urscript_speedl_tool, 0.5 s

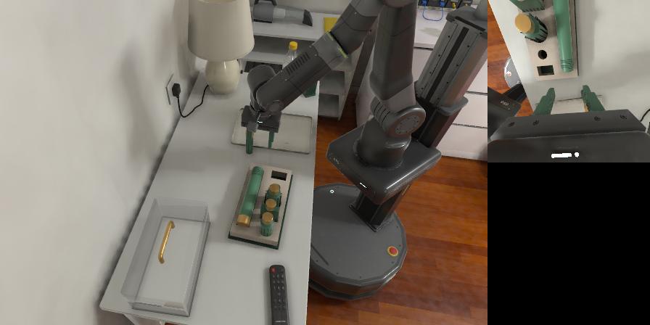R 56 777 726, 0 100 0, -97 0 25, 55. Base. Camera 945, 0 77 64, 100 -1 0

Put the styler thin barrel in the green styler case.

speedl(in_tool([-0.145, 0.082, 0.013, 0.00, 0.00, 0.00]), a=5)
rq_move(128)
set_base([0.000, 0.000, 0.000])
